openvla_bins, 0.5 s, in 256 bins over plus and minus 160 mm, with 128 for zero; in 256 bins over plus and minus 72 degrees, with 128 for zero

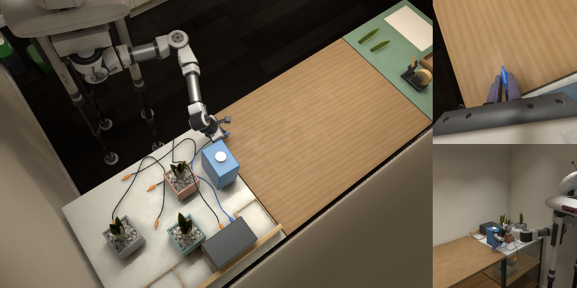R 36 -46 1582, 47 20 86, 40 82 -41, 13. Base. Camera 1465, 4 -42 -91

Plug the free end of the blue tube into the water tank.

112 126 113 127 140 156 0 128 128 128
